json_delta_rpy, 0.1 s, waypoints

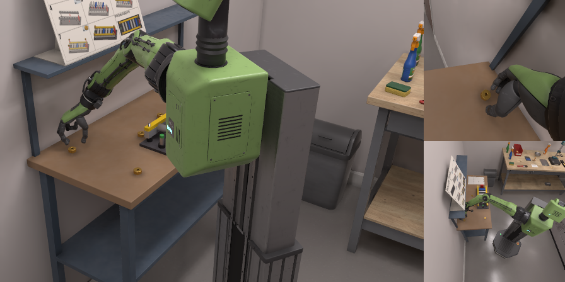R 206 -712 37, -3 6 -100, 93 -36 -5, 40, tips 15 19 124, 23 74 125, 6 74 125, -10 41 66. Base. Camera 522 933 964, -40 -77 -49, -90 43 5

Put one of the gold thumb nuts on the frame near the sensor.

{"arm": {"position": {"x": 8.9, "y": 6.8, "z": -5.0}, "rotation": {"roll": 0.5, "pitch": -0.2, "yaw": 0.6}, "thumb": {"thumb_x": 0.2, "thumb_y": -1.0, "thumb_z": 0.0}, "index": {"index_x": -0.2, "index_y": 0.4, "index_z": 0.0}, "middle": {"middle_x": 0.0, "middle_y": 0.3, "middle_z": 0.0}, "ring": {"ring_x": 0.0, "ring_y": 0.2, "ring_z": 0.1}}}
